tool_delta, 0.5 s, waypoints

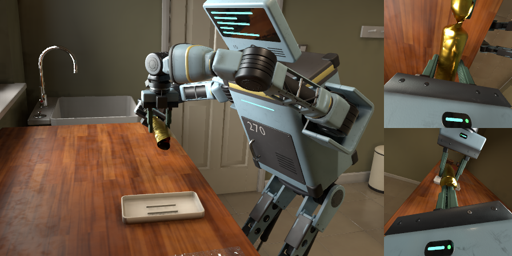R -117 348 1223, 26 0 -97, -82 -52 -22, 2. L -93 344 1129, 0 100 0, 97 0 26, 45. Camera 495, 1 29 96, 100 -4 0

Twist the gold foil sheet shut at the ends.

R500500500500500459501 L500500499500500500495
